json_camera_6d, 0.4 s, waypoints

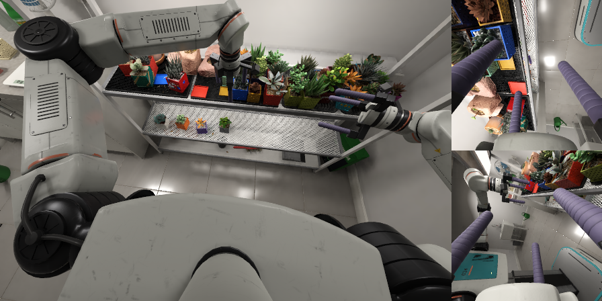R 353 -152 505, -86 -37 37, 52 -59 62, 116. L 22 -264 629, 5 26 96, -3 97 -26, 108. Camera 606, 0 -41 -91
{"right": {"position": [0.353, -0.152, 0.505], "rotation": [0.013, -0.723, -0.691, 0.518, -0.586, 0.623], "gripper": 0.116}, "left": {"position": [0.022, -0.264, 0.629], "rotation": [0.998, 0.020, -0.058, -0.034, 0.966, -0.256], "gripper": 0.108}}

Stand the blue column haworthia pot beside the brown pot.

{"right": {"position": [0.353, -0.151, 0.505], "rotation": [0.011, -0.723, -0.691, 0.519, -0.587, 0.622], "gripper": 0.116}, "left": {"position": [-0.032, -0.248, 0.597], "rotation": [0.994, -0.012, -0.108, 0.007, 0.999, -0.041], "gripper": 0.114}}
